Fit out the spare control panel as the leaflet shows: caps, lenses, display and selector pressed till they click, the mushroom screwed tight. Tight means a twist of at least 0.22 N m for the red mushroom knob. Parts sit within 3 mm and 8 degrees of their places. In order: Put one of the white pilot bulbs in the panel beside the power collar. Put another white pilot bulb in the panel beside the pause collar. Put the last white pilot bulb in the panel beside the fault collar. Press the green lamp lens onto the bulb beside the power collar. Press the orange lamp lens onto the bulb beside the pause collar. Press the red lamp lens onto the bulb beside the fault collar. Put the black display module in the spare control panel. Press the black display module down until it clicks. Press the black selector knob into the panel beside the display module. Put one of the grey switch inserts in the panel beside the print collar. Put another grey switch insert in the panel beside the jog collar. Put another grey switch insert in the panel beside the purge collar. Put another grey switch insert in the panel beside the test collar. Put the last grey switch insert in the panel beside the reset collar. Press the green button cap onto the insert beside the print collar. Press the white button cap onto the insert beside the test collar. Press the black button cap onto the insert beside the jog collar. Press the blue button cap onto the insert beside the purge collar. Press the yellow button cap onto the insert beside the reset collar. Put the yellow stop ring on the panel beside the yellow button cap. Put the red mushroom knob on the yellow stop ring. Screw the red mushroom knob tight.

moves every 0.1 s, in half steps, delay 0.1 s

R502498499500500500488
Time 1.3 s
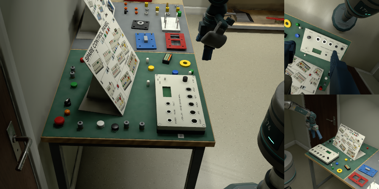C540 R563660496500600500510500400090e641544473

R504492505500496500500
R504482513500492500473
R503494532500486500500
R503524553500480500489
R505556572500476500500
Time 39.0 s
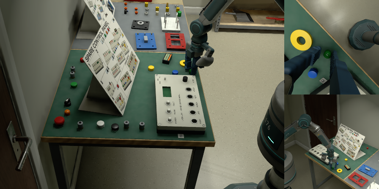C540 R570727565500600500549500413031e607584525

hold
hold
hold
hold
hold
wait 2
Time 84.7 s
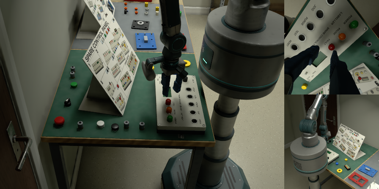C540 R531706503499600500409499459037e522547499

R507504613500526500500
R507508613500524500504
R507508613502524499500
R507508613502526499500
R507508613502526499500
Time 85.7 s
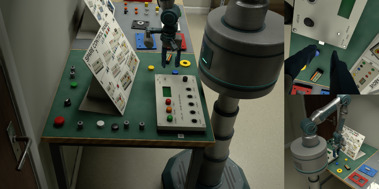C540 R533710559500600499400500502044e518552565

R506508609502524499500
R506510609502524499500
R504510610502524499500
R503512608502524499500
R504514589502520499500
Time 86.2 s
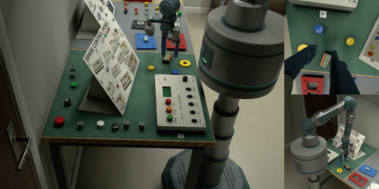C540 R534713584500600499402500521044e528553586

R502516562502516499500
R501518531502510501500
R500516513502506501500
hold
hold
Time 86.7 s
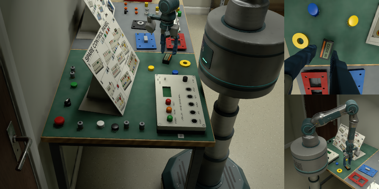C540 R535717596500600500405500531044e534557596

hold
hold
hold
R503498495
hold
R503498495
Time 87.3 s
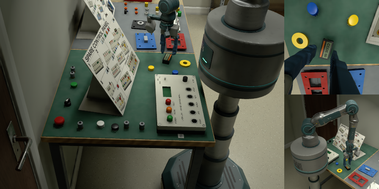C540 R535717596500600500405500531044e534557596

hold
R501498498
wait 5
R502514501
R503528503
R503536503
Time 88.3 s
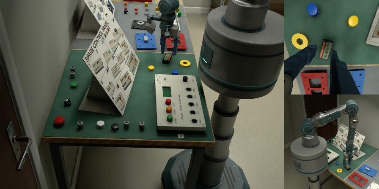C540 R535719595500600500405500531044e533560597

R501530502
R502524499
R503516497
R504508499
R503502497
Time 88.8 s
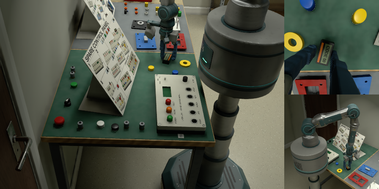C540 R535726596500600500405500531044e532567598

R503500497
R503498497
R504498499500500500460
R504498499500500500460
R502498499500500500460
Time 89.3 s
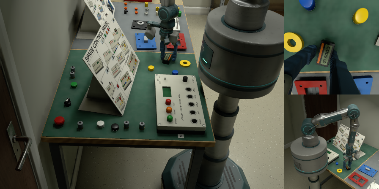C540 R535726596500600500405500531044e532567598

R501498498500500500460
hold
hold
hold
hold
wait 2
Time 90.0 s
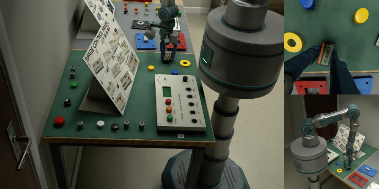C540 R535727596500600500405500531034e532567598

R502484499
R503468495
R499448475500496500500
R495440449500492500500
R490446419502490499500
R492460396500490500500
